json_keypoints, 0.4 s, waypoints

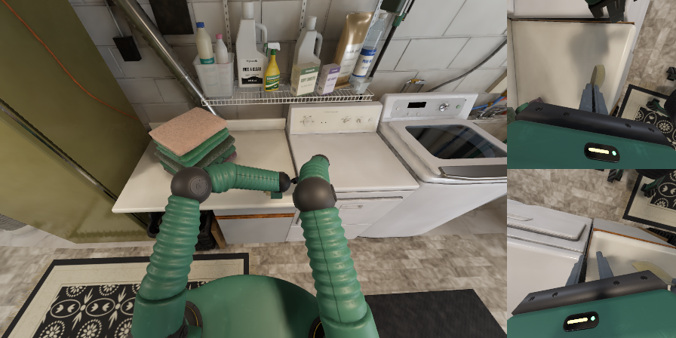R 627 -241 84, 17 1 -99, -52 85 -8, 24. L 603 -78 124, 49 3 -87, -87 -6 -49, 3. Base. Head 4 49. Camera 112 -24 837, 65 6 -76, 7 -100 -2
{"right": {"points": [607.2, -242.7, 202.5, 638.6, -260.2, 86.0, 615.9, -222.6, 82.5]}, "left": {"points": [544.0, -82.2, 228.0, 593.1, -79.0, 118.0, 612.8, -77.6, 129.1]}, "base": [0.0, 0.0, 0.000], "head": [0.070, 0.857]}

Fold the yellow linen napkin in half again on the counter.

{"right": {"points": [607.4, -242.4, 202.5, 638.8, -260.0, 85.9, 616.1, -222.4, 82.4]}, "left": {"points": [588.3, -78.7, 245.3, 605.8, -77.9, 126.2, 625.8, -76.6, 130.9]}, "base": [-0.1, 0.0, 0.000]}
